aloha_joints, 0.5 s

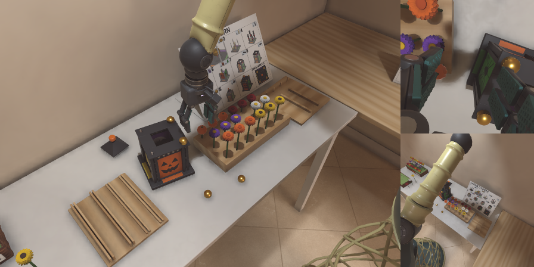R joints 129 34 8 116 108 29 99, 624 -359 205, 0 0 -100, 79 61 0, 70. Torso joints 842. Base. Camera 502 324 878, 11 -68 -73, -99 -16 0
[2.243, 0.597, 0.145, 2.018, 1.889, 0.506, 1.729, 0.62, 0.842, 0.000, 0.000, 0.000]

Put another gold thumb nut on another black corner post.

[2.269, 0.598, 0.112, 2.226, 1.532, 0.464, 1.135, 0.62, 0.842, 0.000, 0.000, 0.000]
